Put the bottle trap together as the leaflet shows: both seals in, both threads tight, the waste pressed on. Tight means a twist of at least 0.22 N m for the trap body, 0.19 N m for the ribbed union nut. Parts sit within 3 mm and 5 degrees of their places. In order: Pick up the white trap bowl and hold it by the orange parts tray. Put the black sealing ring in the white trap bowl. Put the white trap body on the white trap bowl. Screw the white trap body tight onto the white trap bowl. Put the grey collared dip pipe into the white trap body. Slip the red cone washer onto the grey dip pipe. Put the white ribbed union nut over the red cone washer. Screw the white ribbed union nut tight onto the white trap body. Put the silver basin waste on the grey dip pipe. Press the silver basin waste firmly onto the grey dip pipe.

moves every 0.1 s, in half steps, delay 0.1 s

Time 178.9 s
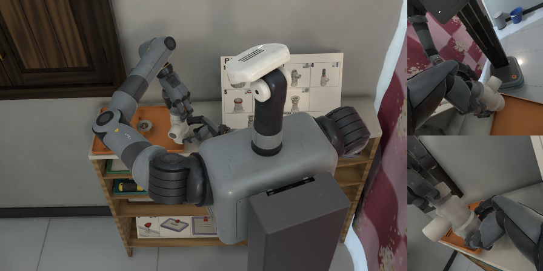C549 R465818526405530488487499599050t517512624i527580625m506579625r486542557e591781478 L460789526502600500431501572059t517491624i527416625m506416624r487460565e423738462

Ri500482497m498482495 L500498500500436500500r500500501
Ri500482497m498482495 L497500500500406500500e435510437
Ri500482497m498482495 L496500499498396499500
Ri500482497m498482495 L498498499497394497500
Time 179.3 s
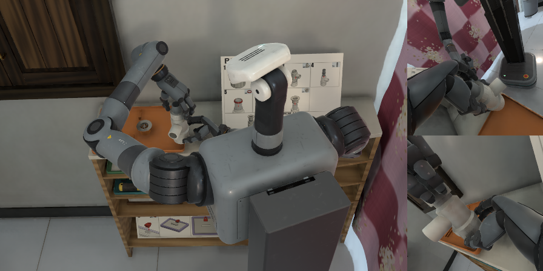C549 R465818527405530488487499599050t517512624i527580625m506579625r486542557e591781478 L460789526501600501408500539059t517491624i527416625m506416624r487460566e416739455

Ri500482497m498482495 L501498498498394499500
Ri500482497m498482495 L503498500498396499500
Ri500482497m498482495 L503498500498398499500
Ri500482497m498482495 L503500500498400499500e477508444
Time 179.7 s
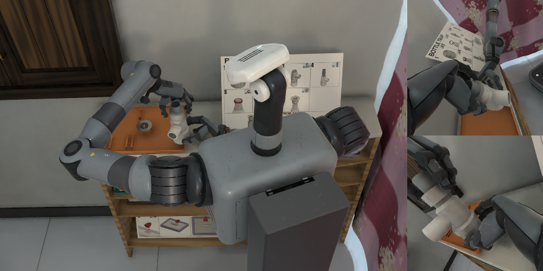C549 R465818526405530488487499599050t517512624i527580625m506579625r486542557e591781478 L460789527501600499407500462059t517491624i527416625m506416624r487460567e404740438

Ri500482497m498482495 L504500498500398500500e498552451
Ri500482497m498482495 L503500500500396500500
Ri500482497m498482495 L502500501499394502500e521558491
Ri500482497m498482495 L502500501499394502500
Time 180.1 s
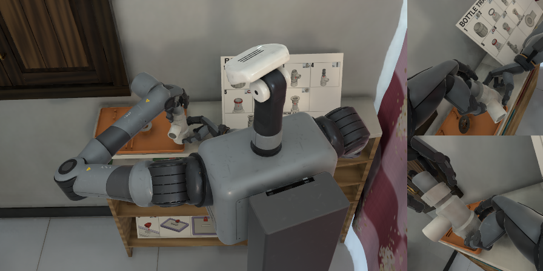C549 R465818526405530488487499599050t517512624i527580625m506579625r486542557e591781478 L460789527502600498459499409059t517491624i527416625m506416624r487460567e402747428

Ri500482497m498482495 L503498500499394502500
Ri500482497m498482495 L502498501499394502500t500495500i500505500m500505500
Ri500482497m498482495 L500498500497394503500t500489500i499511500m500511500
Ri500482497m498482495 L500498500499414504500t500496500i500502500m500502500
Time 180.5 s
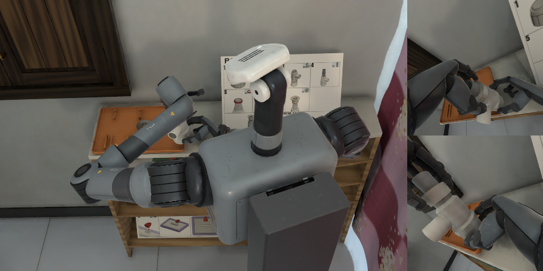C549 R465818526405530488487499599050t517512624i527580625m506579625r486542557e591781478 L460789527504600498536497407057t517490624i527416625m506417625r487460567e410758434

Ri500482497m498482495 L502498501499456504500t501485498i500507499m500506498r500500498
Ri500482497m498482495 L500498500500510503500t502474494i499512498m500511497r500500497e491490498
Ri500481497m498482495 L498500499500568500500t503464489i499518496m500517495
Ri500481497m498483495 L497500497501606498500t503467490i499518497r500500497
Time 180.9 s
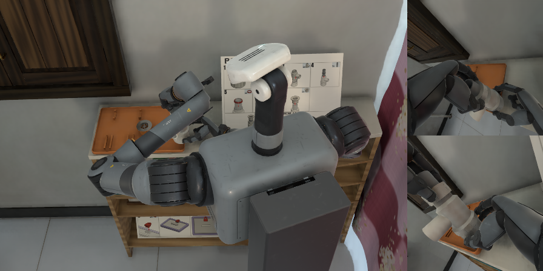C549 R465818527405530488487499599050t518512624i527580625m506579625r486542557e591781478 L460789527503600498559497419042t517481623i526423624m506423624r487460564e413760437

Ri500481497m498483495 L497500497503620500500i498519496m500518495r500500497
Rt503538490i500481497m498483495 L500500497504618498500t502470492i499518497m500516496e448444453
Ri500481497m498483495 L500500500504612498500t502473493i499516498m500514497r500500497
Ri500481497m498482495 L499500502504606498500t502476494i499513498m500512497
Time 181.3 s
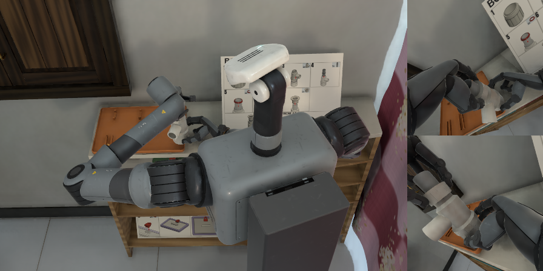C549 R465818526405530488487499599050t517512624i527580625m506579625r486542557e591781478 L460789526501600497487498401041t517481623i526423624m506424624r487460561e405752429

Ri500481497m498482495 L499500502503604497500t501480496i499511499m500510498r500499497
Ri500481497m498482495 L499500502503602497500t501484497i499509498m500508498
Ri500481497m498482495 L502500501503608497500t501486498i499508499m500507499r500499498
Ri500481497m498482495 L502500501501616498500t501487498i500507499m500506499r500499498
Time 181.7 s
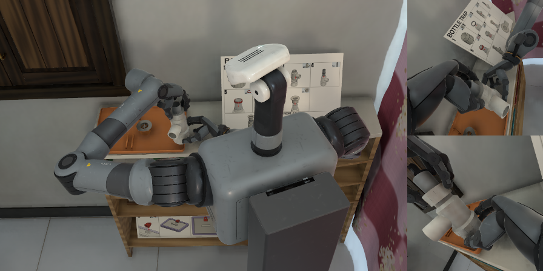C549 R465818526405530488487499599050t517512624i527580625m506579625r486542557e591781478 L460789527501600499416500446042t517482624i526424625m506424624r487459558e404743436

Ri500481497m498482495 L503500500501620498500t500485497i499508499m500507499r500499499
Ri500481497m498482495 L503500500503622500500t500484497r500499499
Ri501481497m498482495 L503500500503622500500t500493499i500504499m500503499
Ri501481497m498482495 L503500500501620498500t500501500i500499500m500500499r500501501e576464589
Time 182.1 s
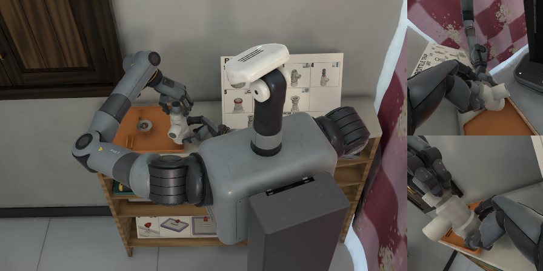C549 R465818527405530488487499599050t517512624i527580625m506579625r486542557e591781478 L460789526502600501405501531042t517482624i526423625m506424625r486458556e417742455

Ri501481497m498482495 L503498500500586500500m500499500r500501501
Ri501482497m498482495 L501498498500538500500t500502500i500498500m500498500e523480525
Ri501482497m498482495 Lt500502500i500498500m500497500
Ri501482497m498482495 Lt500504500i500496500m500496500
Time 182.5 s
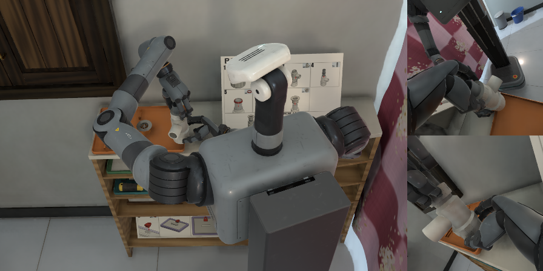C549 R465818527405530488487499599050t517512624i527580625m506579625r486542557e591781478 L461789526503600500431502572046t518484624i526422625m506422624r487459557e424737463

Ri501482497m498482495 L500498500t500507500i501494500m500494500r500501504
Ri501482497m498482495 Lr500501505
Ri501482497m498482495 Lr500501506
Ri501482497m498482495 Lt499501500r500500505
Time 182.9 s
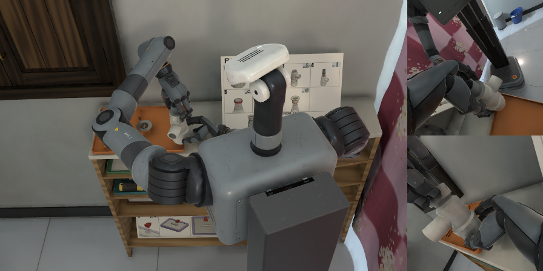C549 R465818526405530488487499599050t517512624i527580625m506579625r486542557e591781478 L460789526503600500431502572057t517490624i527416625m506417624r487460560e424737463

Ri501482497m498482495 Lr500500504
Ri501482497m498482495
Ri501482497m498482495 L500500500499474502500
Ri501482497m498482495 L500500500499432502500r500500501
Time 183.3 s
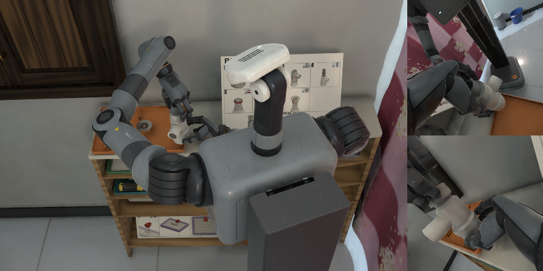C549 R465818526405530488487499599050t517512624i527580625m506579625r486542557e591781478 L460789526503600500429502571059t517491624i527415624m506416624r487460566e423737462

Ri501482497m498482495 L497500497499404502500e432514432
Ri501482497m498482495 L495500496497396500500
Ri501482497m498482495 L497500497498394499500
Ri501482497m498482495 L501500498498394499500e441496415
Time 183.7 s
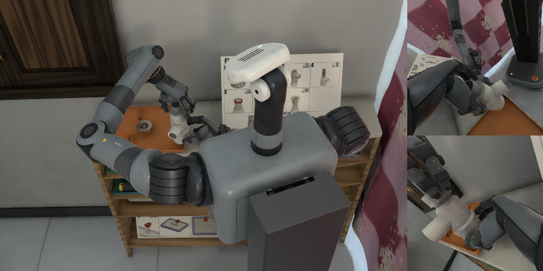C549 R465818526405530488487499599050t517512624i527580625m506579625r486542557e591781478 L460789527501600500402501519059t517491624i527415624m506416624r487460567e412739451

Ri501482497m498482495 L503498500498396499500
Ri501482497m498482495 L501500498498400499500
Ri501482497m498482495 L500500497500404500500
Ri501482497m498482495 L503500497500406500500e492538454
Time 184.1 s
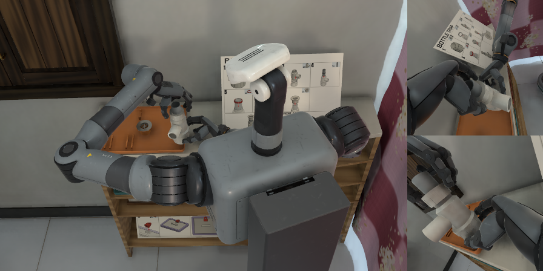C549 R465818526405530488487499599050t517512624i527580625m506579625r486542557e591781479 L460789527501600498417500445059t517491624i527415624m506416624r487460567e402738435

Ri501482497m498482495 L504500498498404499500e510572467
Ri501482497m498482495 L501502498498398499500
Ri501482497m498482495 L502500501499396502500
Ri501482497m498482495 L503500500497394503500
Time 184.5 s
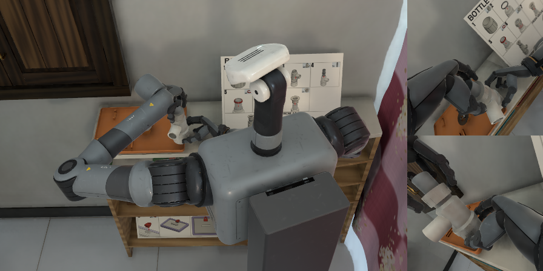C549 R465818526405530488487499599050t517512624i527580625m506579625r486542557e591781478 L460789527503600498474498403059t517491624i527415624m506416624r487460567e402747428

Rt505538490i501482497m498482495 L502500501497394503500t500496500i500504500m500504500
Ri501482497m498482495 L502500501499394504500t500490500i499510500m500509500
Ri501482497m498482495 L502498501499406504500t500498500i500502500m500501500
Ri501482497m498482495 L500498500500448503500t501488499i500506500m500505499r500500498
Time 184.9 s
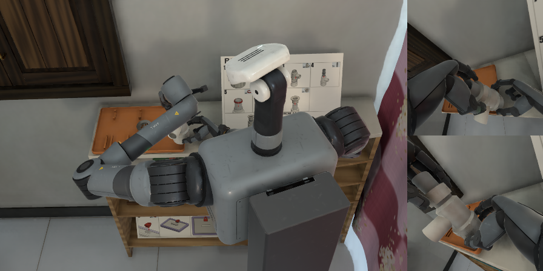C549 R465818526405530488487499599050t517512624i527580625m506579625r486542557e591781478 L460789527504600498550496413052t517488624i527419625m506419624r487460567e412758437

Ri501481497m498482495 L500500500500498503500t500499500i500503500m500503500r500500501
Ri501481497m498482495 L498502499500558500500t500497500i500505500r500500501
Ri501481497m498482495 L497502497501600498500t500496500i500502500m500501500r500500501e437460438
Ri501482497m498482495 L497500495503618500500t501480496i499507499m500507498r500500497
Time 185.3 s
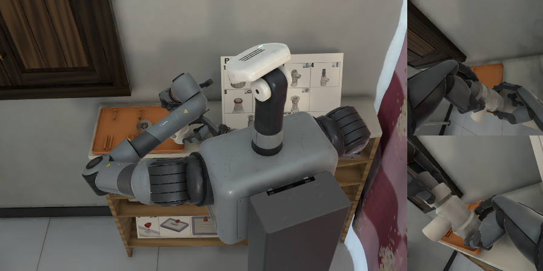C549 R465818527405530488487499599050t517512624i527580625m506579625r486542557e591781478 L460789527503600498553497415044t517484624i526424625m506423624r487460567e413759438

Ri501482497m498482495 L498500496504618498500t502467491i499513497m500513496
Ri501481497m498483495 L500498500504610498500t502467490i499515497m500515496r500500497e462438473
Ri501481497m498483495 L502498501504604498500t502469491i499516497m500516496r500500497
Ri501481496m498483495 L500500503503600497500t502472492i499514497m500515496r500500497
